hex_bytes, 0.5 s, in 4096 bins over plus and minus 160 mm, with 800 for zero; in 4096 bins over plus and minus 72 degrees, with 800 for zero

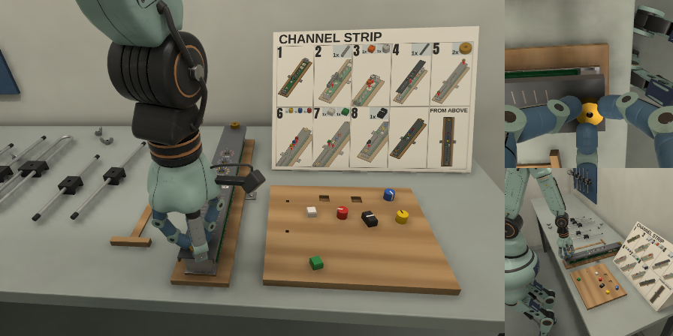R -98 347 328, 0 100 0, -62 0 -78, 15, tips 0 -15 145, 14 9 146, -13 6 145. Base. Camera 404, -3 56 83, 100 5 0

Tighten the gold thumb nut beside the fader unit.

800805802800800800EF98007E88128098078127FC80480A800800800
